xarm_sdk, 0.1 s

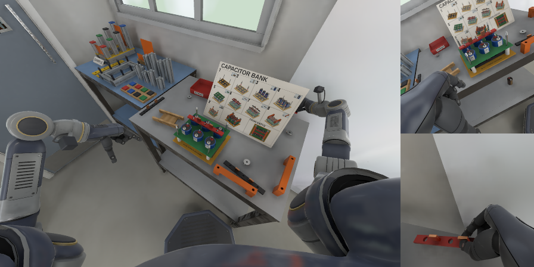R 608 -591 70, 46 53 -71, 72 -69 -5, 0, tips 15 39 124, 17 54 126, 6 45 63, -10 42 56, -22 42 51. L 399 219 160, -17 -18 -97, -70 72 -1, 68, tips 15 10 124, 15 -103 125, 7 -43 74, -10 -41 65, -21 -39 59. Base. Head -9 53. Camera 107 -12 593, 59 -9 -80, -15 -99 0
right.set_servo_cartesian([607.8, -591.4, 69.8, -175.9, -44.8, 43.0])
right.set_gripper_position(0)
right.move_thumb(14.7, 39.0, 124.1)
right.move_index(17.3, 53.9, 125.5)
right.move_middle(6.4, 44.7, 63.1)
right.move_ring(-10.5, 42.3, 55.9)
right.move_little(-22.1, 42.2, 50.8)
left.set_servo_cartesian([398.8, 218.6, 160.5, -179.4, -14.5, -135.9])
left.set_gripper_position(605)
left.move_thumb(15.2, 10.3, 123.6)
left.move_index(15.1, -102.8, 124.7)
left.move_middle(6.7, -43.3, 73.9)
left.move_ring(-10.1, -40.8, 65.5)
left.move_little(-21.2, -39.5, 59.0)
base.move(0.0, 0.0, 0.0)
head.move(-8.7, 53.0)

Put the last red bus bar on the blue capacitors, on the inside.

right.set_servo_cartesian([594.6, -604.0, 80.0, -175.9, -45.0, 43.0])
right.move_thumb(18.5, 59.0, 116.1)
right.move_index(19.9, 34.4, 116.7)
right.move_middle(6.3, 44.1, 63.7)
right.move_ring(-10.7, 42.5, 55.8)
right.move_little(-21.7, 42.2, 50.7)
left.set_servo_cartesian([398.7, 218.7, 160.5, -179.3, -14.5, -136.0])
left.set_gripper_position(607)
left.move_thumb(15.2, 10.6, 124.2)
left.move_index(15.1, -103.5, 124.7)
left.move_middle(6.7, -43.3, 74.0)
left.move_ring(-10.1, -40.7, 65.0)
left.move_little(-20.9, -39.5, 59.1)
base.move(0.0, -0.2, 0.0)
head.move(-8.5, 53.0)
